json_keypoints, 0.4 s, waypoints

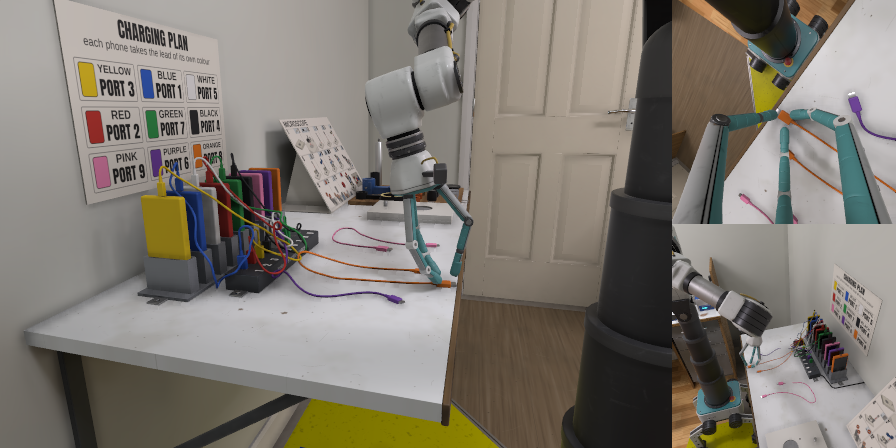R 258 -140 25, -29 -3 -96, 95 9 -29, 23, tips 0 -18 199, 15 9 200, -16 10 200. Base. Camera 214 562 286, 30 -92 -25, -95 -30 -2
{"arm": {"points": [293.2, -136.3, 139.3, 237.9, -142.4, 30.8, 279.0, -138.5, 18.2], "thumb": [0.0, -18.0, 199.5], "index": [15.1, 8.5, 199.6], "middle": [-15.6, 10.1, 200.3]}, "base": [0.0, 0.0, 0.000]}

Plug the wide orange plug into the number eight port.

{"arm": {"points": [312.8, -131.0, 138.8, 252.3, -140.8, 33.5, 291.9, -134.8, 18.8], "thumb": [0.0, -18.7, 199.5], "index": [15.8, 8.8, 199.6], "middle": [-15.9, 9.9, 200.0]}}
